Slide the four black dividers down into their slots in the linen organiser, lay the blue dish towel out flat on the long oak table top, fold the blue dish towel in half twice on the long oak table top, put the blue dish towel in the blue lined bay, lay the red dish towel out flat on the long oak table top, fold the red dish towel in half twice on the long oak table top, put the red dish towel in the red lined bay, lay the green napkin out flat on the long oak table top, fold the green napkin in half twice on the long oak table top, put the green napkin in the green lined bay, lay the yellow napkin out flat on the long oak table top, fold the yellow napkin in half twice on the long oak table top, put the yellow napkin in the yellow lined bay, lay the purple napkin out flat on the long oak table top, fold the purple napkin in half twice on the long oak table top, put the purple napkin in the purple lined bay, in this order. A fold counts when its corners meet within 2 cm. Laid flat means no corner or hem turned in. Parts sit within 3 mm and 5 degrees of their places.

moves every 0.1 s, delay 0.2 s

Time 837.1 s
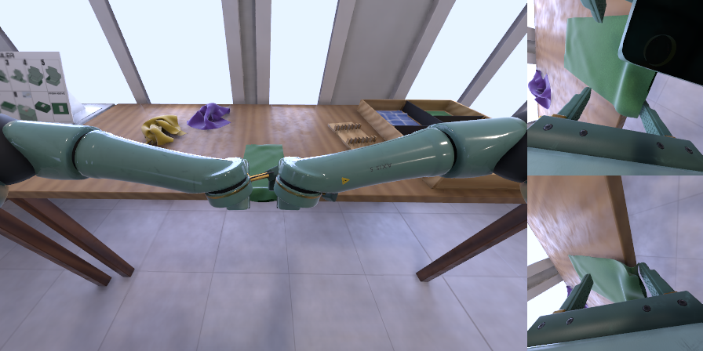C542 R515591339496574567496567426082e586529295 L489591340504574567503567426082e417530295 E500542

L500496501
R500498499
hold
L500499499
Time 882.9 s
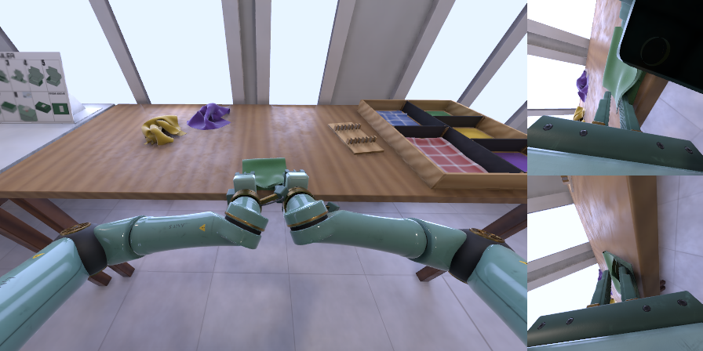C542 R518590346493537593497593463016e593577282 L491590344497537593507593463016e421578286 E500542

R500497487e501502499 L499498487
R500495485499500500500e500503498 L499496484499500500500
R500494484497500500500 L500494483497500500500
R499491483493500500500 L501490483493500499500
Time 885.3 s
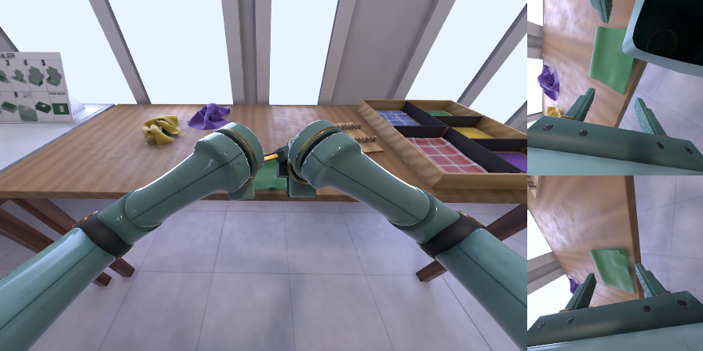C542 R518577336493577563501563423070e584572289 L491577335501578563507563423070e430574291 E500542

R499502522485500500500 L498501525485501499500e503476509
R499507520486500500500 L499503522485501499500e509482507
R498511518486499499500 L500504520485501499500
R498512517487499499500 L499505518485501499500
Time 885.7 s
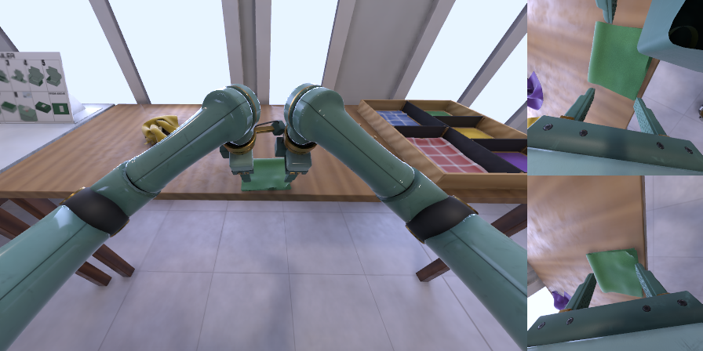C542 R518578346493590544502544410070e578566293 L490578346502590544507543410070e430563295 E500542

R498513516487499500500 L499506518485501499500
R499513515487499500500 L499506518485501499500
R500512511490500499500 L500505515487501499500
R502511505493500499500 L500505511490501499500
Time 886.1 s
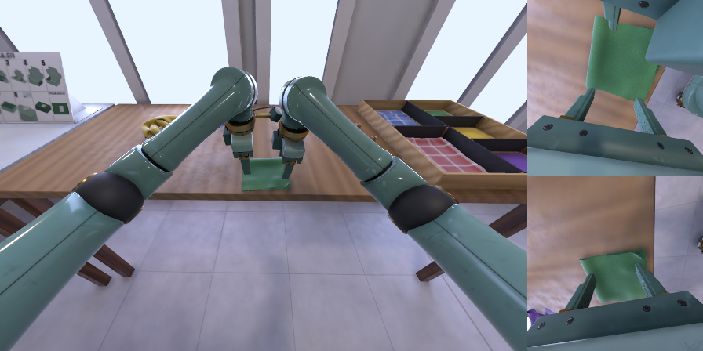C542 R517584353493597523504524403070e570562296 L490581355503598521506521402070e438557297 E500542

R504509498 L500503507492501499500
R505509494 L501503504494500499500
R505509492 L501502503495500500500
R504508493500500500500 L500502502496500500500
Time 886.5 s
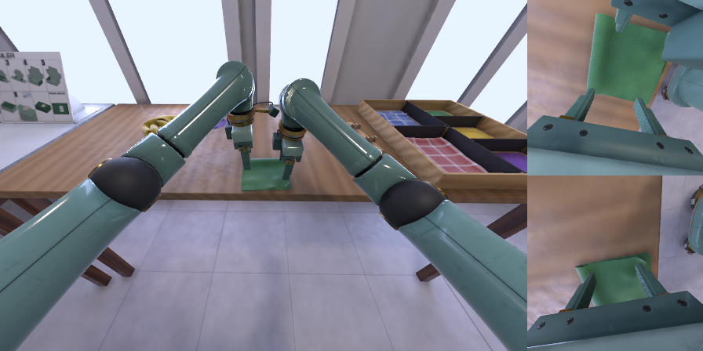C542 R518589354494599514504515401070e565560296 L490583359505600505505505400070e448550298 E500542

R502507495 L500500501
R501506498 L500500500500500500500
R501504499
R501502499
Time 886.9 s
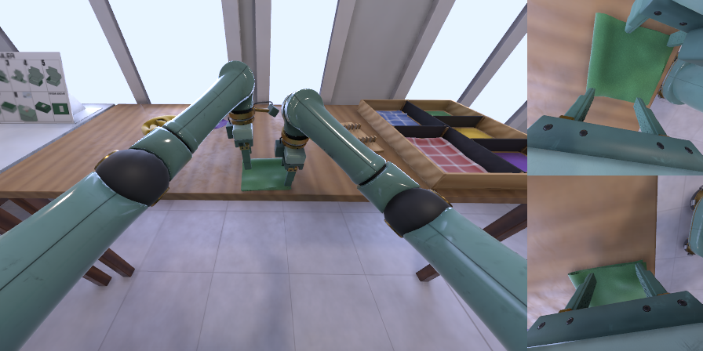C542 R519593352494599515504515401070e568564295 L490584360505600500505500400070e453546298 E500542

hold
hold
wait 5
R500497500
R500494500
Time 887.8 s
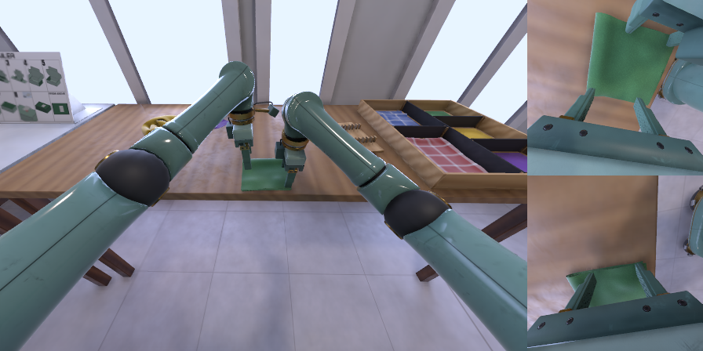C542 R519594352494599514504514401070e569565295 L490584360505600500505500400070e453546298 E500542

R500489500
R499485502499500500500
R497481508495500500500
R494478512490499500500
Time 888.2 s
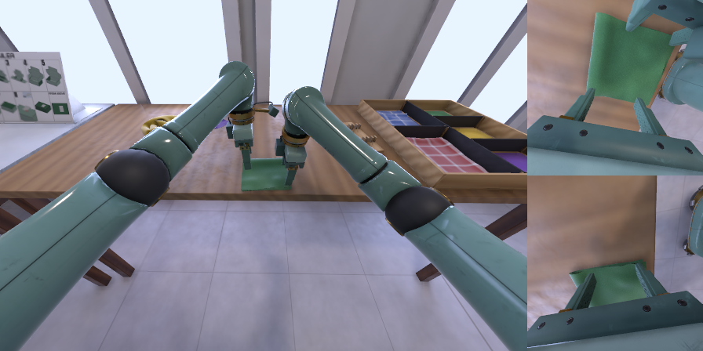C542 R520590353494599514504514401070e569563295 L490584360505600500505500400070e453546298 E500542

R494482511491499500500
R497488507494500499500
R499494503
R499497501500500500500
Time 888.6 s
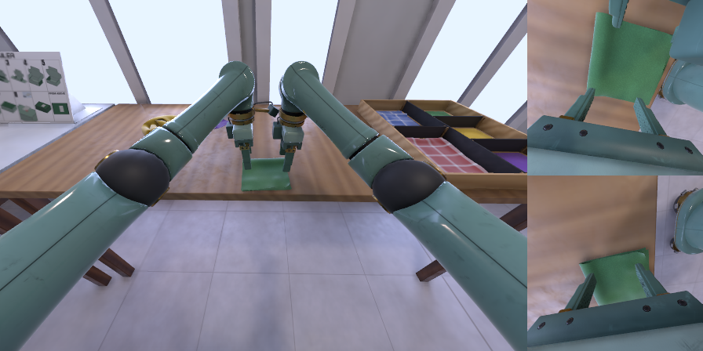C542 R518583357494600502505502400070e559551298 L490584360505600500505500400070e453546298 E500542

R500499500
hold
hold
hold
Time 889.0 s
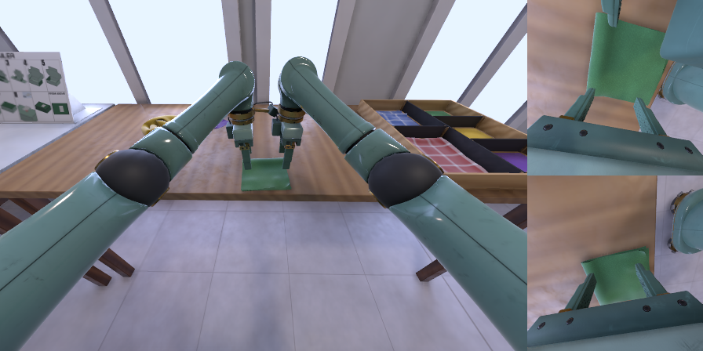C542 R517582358494600501505501400070e556548299 L490584360505600500505500400070e453546298 E500542

hold
R500499499
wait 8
R500502500 L500501499
R500506502 L499503499500500501500
R500511505500500499500 L499508500
R499515507 L499511500500500501500
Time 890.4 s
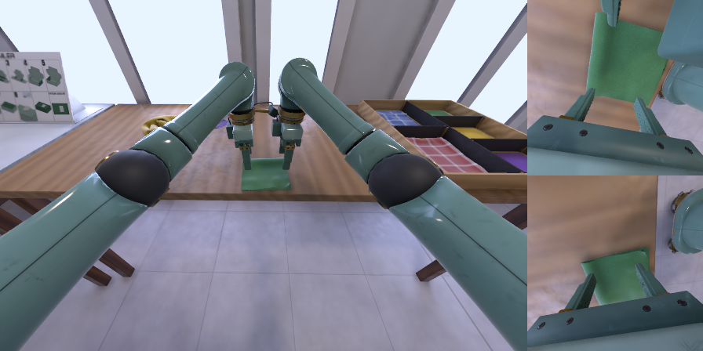C542 R517583358495600501505501400070e556548299 L490584360505600500505500400070e453546298 E500542

R498516507500499499500 L499512499
R498515505 L499511498501500501500
R499511503 L499509499
R500509501 L500507499
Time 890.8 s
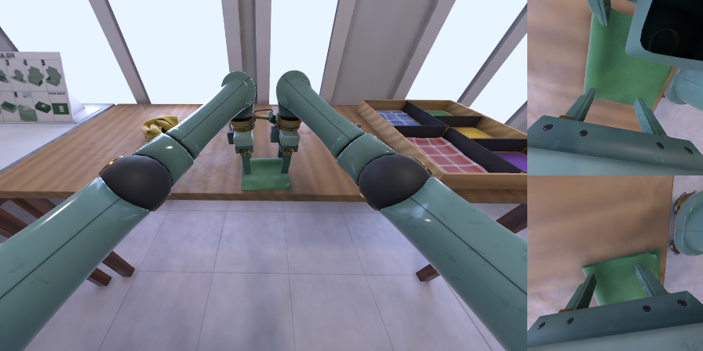C542 R517590361496600500506500400070e552549298 L490589360504600500505500400070e453549298 E500542

R500508499 L501507499
R501507499 L500507499
R501505499 L500505499
R500503499 L500503499
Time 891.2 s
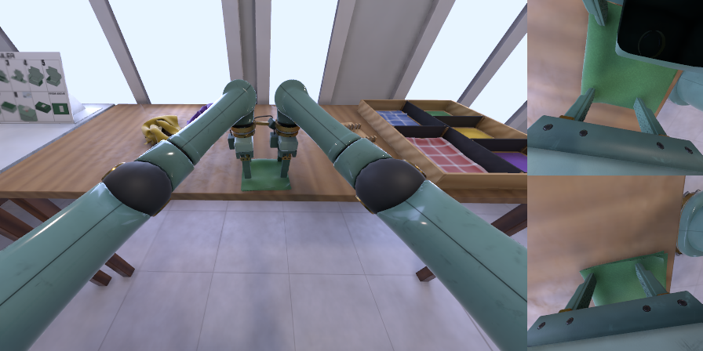C542 R517594361496600500506501400070e551550298 L490593360503600501505501400070e452552298 E500542

hold
hold
hold
R501502498 L500501499499500500500
R501502497 L499501497
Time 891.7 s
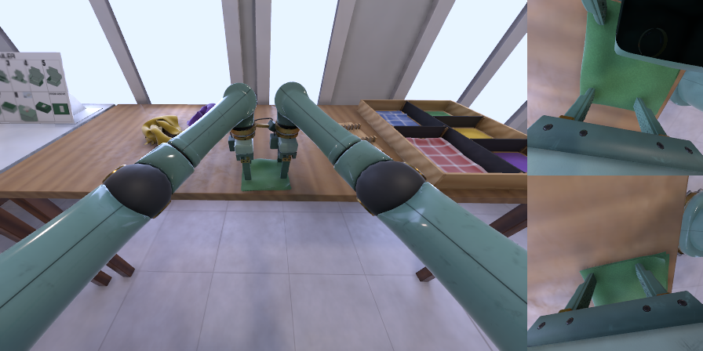C542 R517595362496600501506502400070e552551298 L490594360503600501505501400070e452553298 E500542

R500501494498501500500 L499500495
R500501492 L499500493499501500500
R501501491499501500500 L499500493
R501500491 L500499493500501500500
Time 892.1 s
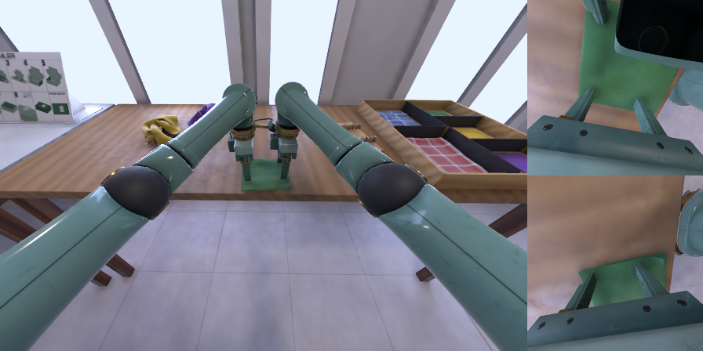C542 R517594360496600501505501400070e553552298 L489594359503600501505501400070e451554298 E500542

R500500491499501500500 L500499492
R500499492 L500499493500501500500
R500499494500501500500 L500500495
R500500496500501500500 L501500497
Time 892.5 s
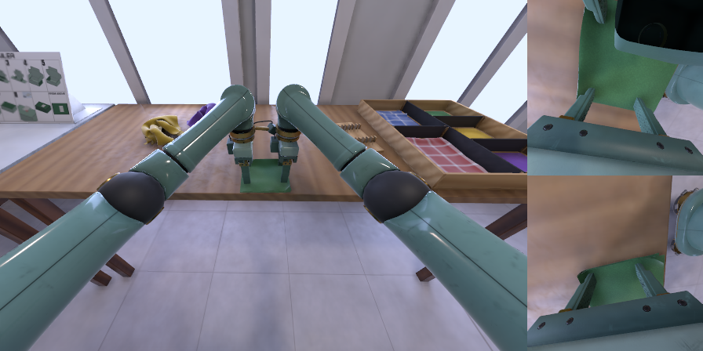C542 R517595357496600500504500400070e557556297 L489594356503600501503501400070e447557297 E500542

L501499498
hold
hold
hold
L500499500
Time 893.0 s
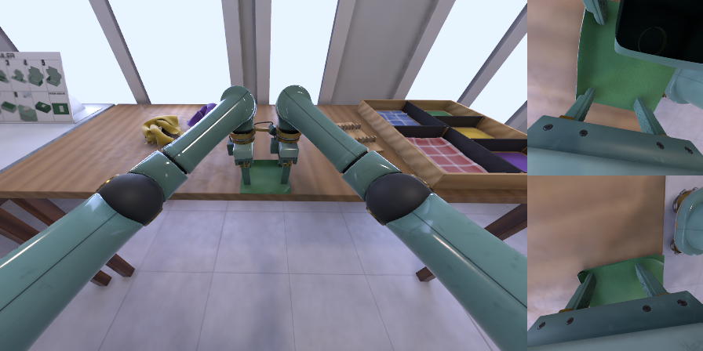C542 R517595356496600500503500400070e558557297 L490594355503600501503501400070e447557297 E500542

R500499500
R500499502 L500499501
R499499503 L499498502
R499495502 L500494502
R499490501 L501490501
R500486500 L501487500
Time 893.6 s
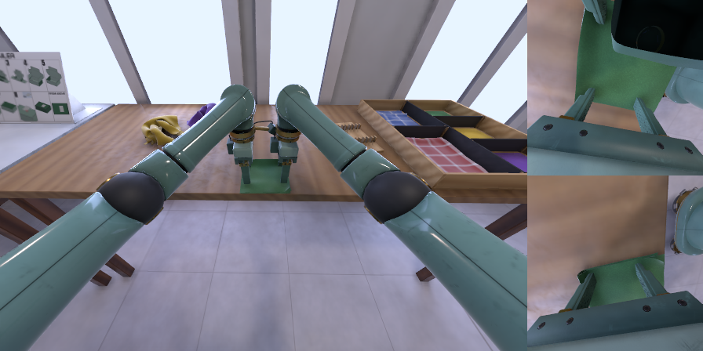C542 R517595357496600500503500400070e557556297 L489594356503600501503501400070e447557297 E500542

R500486499 L500487500
R500490499 L500490500
R500493500 L500493500
hold
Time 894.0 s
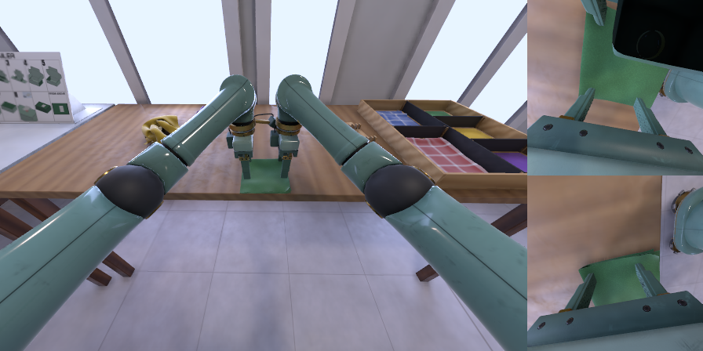C542 R517589357496600500503500400070e556553298 L490589356503600501503501400070e448554298 E500542

L500498499
hold
hold
R500498502502500500500 L499498502502500500500
R500496505505500500500 L499497505504500500500
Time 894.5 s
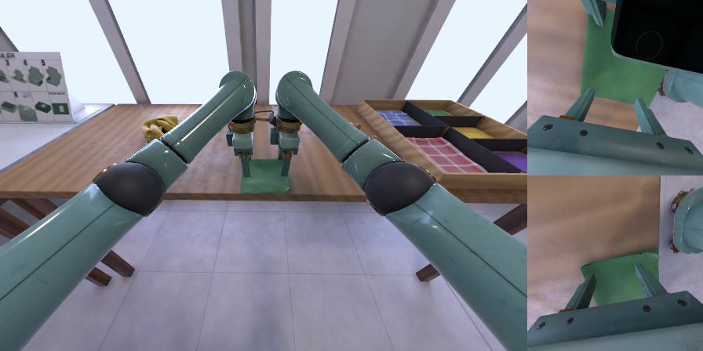C542 R517588357496600500503500400070e556552298 L490587356503600501503501400070e448552298 E500542

R499493510508500500500 L500494510508499501500
R499491514511500500500 L501491515512499501500
R499490517514500500500 L500489517514499501500
R499491519515499500500 L499490517514499501500
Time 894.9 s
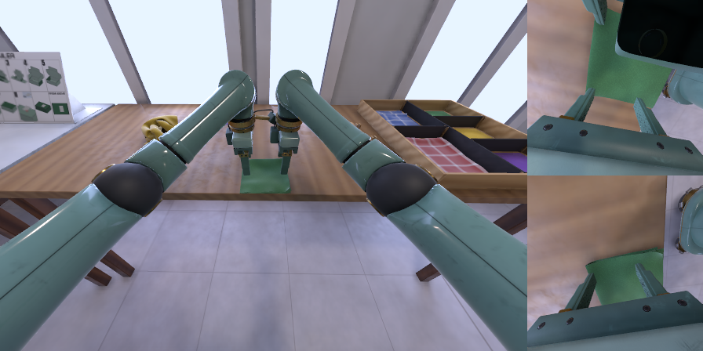C542 R517587360496600507503507400070e557552298 L490586359503600507503507400070e448552298 E500542

R500492521514499500500 L500491519514499501500
R500493522514500501500 L500494522515499501500
R501497526515500501500 L500498526515499500500
R501501529515500501500 L500501529514500500500
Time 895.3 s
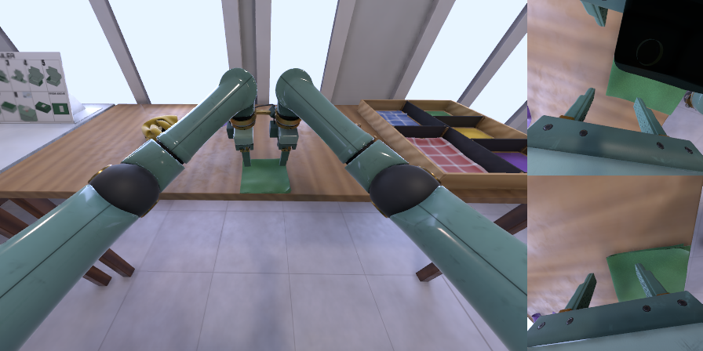C542 R516583368496596527504527404070e559553298 L489582367501596527505527404070e446553298 E500542

R500503530515501501500 L500503531515500501500
R500504527514501501500 L500504528514500501500
R500506518509500500500 L500505518509500500500
R499508509504500500500 L500507508505500500500
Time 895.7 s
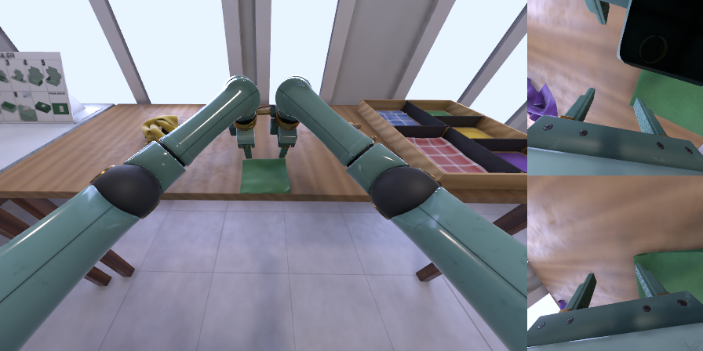C542 R517583381495588547503547412070e559554298 L489583379500588547505547412070e447553298 E500542

R499509502 L500509502
R500509499 L500510500
R501507500 L500508500
R500503500 L499504499
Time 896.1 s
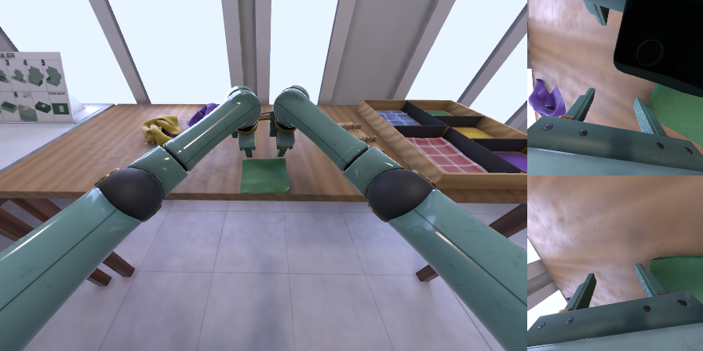C542 R516587386495584554503554416070e558556298 L489586385499584555505555416070e447555298 E500542

R499501499
hold
hold
hold
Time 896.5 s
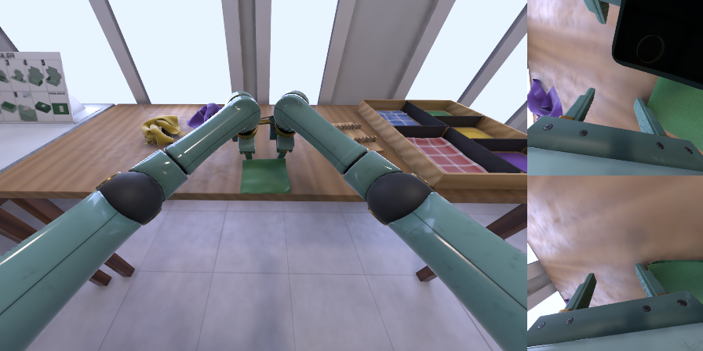C542 R516589386495584554503554416070e559557297 L489588385499584555505555417070e447557297 E500542

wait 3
R500499499
hold
hold
R500499498
R500499497 L500499498
R500499496 L500499496
R500499494501501500500 L500500494500501500500
